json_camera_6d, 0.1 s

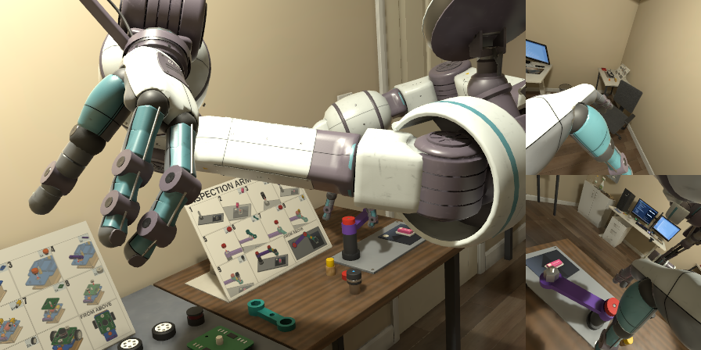R 245 121 1652, 11 95 27, 83 6 -56, 119, tips 21 -14 152, 34 130 154, 9 130 154. L -142 28 457, -46 85 -26, -67 -13 73, 119, tips 21 14 152, 30 -130 154, 6 -130 154. Base. Camera 720, -10 -96 -27
{"right": {"position": [0.245, 0.121, 1.652], "rotation": [0.550, -0.291, 0.783, 0.827, 0.061, -0.558], "gripper": 0.119, "thumb": [0.021, -0.014, 0.152], "index": [0.034, 0.130, 0.154], "middle": [0.009, 0.130, 0.154]}, "left": {"position": [-0.142, 0.028, 0.457], "rotation": [-0.587, -0.508, -0.630, -0.668, -0.134, 0.732], "gripper": 0.119, "thumb": [0.021, 0.014, 0.152], "index": [0.030, -0.130, 0.154], "middle": [0.006, -0.130, 0.154]}, "base": [0.000, 0.000, 0.000]}

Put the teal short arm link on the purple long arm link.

{"right": {"position": [0.244, 0.118, 1.651], "rotation": [0.550, -0.291, 0.783, 0.827, 0.061, -0.558], "gripper": 0.119, "thumb": [0.021, -0.011, 0.152], "index": [0.034, 0.128, 0.154], "middle": [0.009, 0.129, 0.154]}, "left": {"position": [-0.142, 0.028, 0.457], "rotation": [-0.587, -0.508, -0.630, -0.668, -0.134, 0.732], "gripper": 0.119, "thumb": [0.021, 0.013, 0.152], "index": [0.030, -0.130, 0.154], "middle": [0.006, -0.130, 0.154]}, "base": [0.000, 0.000, 0.000]}
